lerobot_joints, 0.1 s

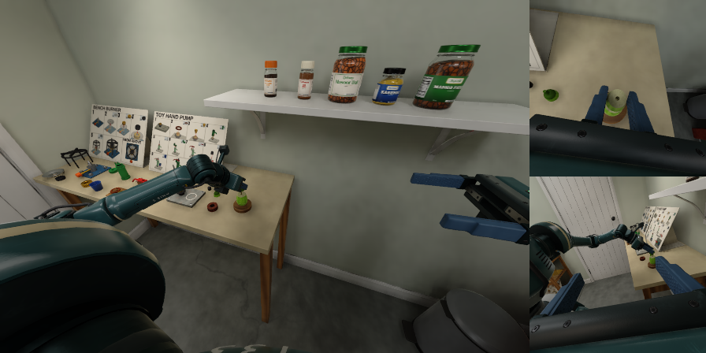R joints 43 27 -14 96 -59 87 -46, 440 -93 1082, -20 98 -8, 98 20 -5, 110. L joints 13 65 -13 117 -135 64 34, 509 373 888, 71 0 -71, 0 -100 0, 30. Torso joints 330. Base. Camera 106 43 1276, 72 41 -56, 49 -87 0
{"right_j1.pos": 42.9, "right_j2.pos": 26.8, "right_j3.pos": -13.6, "right_j4.pos": 96.2, "right_j5.pos": -59.3, "right_j6.pos": 86.5, "right_j7.pos": -45.8, "right_grip.pos": 100, "left_j1.pos": 13.3, "left_j2.pos": 65.3, "left_j3.pos": -13.0, "left_j4.pos": 117.4, "left_j5.pos": -134.7, "left_j6.pos": 63.7, "left_j7.pos": 34.1, "left_grip.pos": 27, "t1.pos": 330.0, "forward.pos": 0.0, "left.pos": 0.0, "turn_left.pos": 0.0}

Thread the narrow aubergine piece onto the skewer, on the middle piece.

{"right_j1.pos": 42.9, "right_j2.pos": 26.8, "right_j3.pos": -13.6, "right_j4.pos": 96.2, "right_j5.pos": -59.3, "right_j6.pos": 86.5, "right_j7.pos": -45.8, "right_grip.pos": 100, "left_j1.pos": 12.5, "left_j2.pos": 64.8, "left_j3.pos": -13.4, "left_j4.pos": 117.0, "left_j5.pos": -135.7, "left_j6.pos": 62.7, "left_j7.pos": 34.1, "left_grip.pos": 22, "t1.pos": 330.0, "forward.pos": -0.2, "left.pos": 0.0, "turn_left.pos": 0.0}
